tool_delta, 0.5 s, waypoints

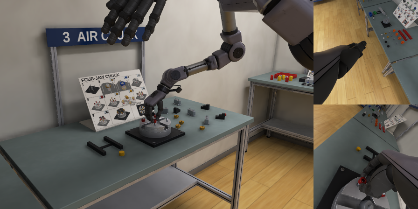R -9 453 1208, 0 100 0, -84 0 -55, 11, tips 15 32 124, 22 60 126, 5 55 125, -12 43 55, -28 40 51. L -19 7 561, -6 87 50, 64 -35 69, 29, tips 55 -104 74, 30 -143 97, 5 -154 102, -20 -144 98, -44 -120 88. Base. Camera 1410, 0 30 95, 100 -1 0

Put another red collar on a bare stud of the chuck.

R498498520498501500489t501509498i499493498m500498499r500499501l500499500 L500500500500500500499t500500500i500500501m500500500r500500500l499498497
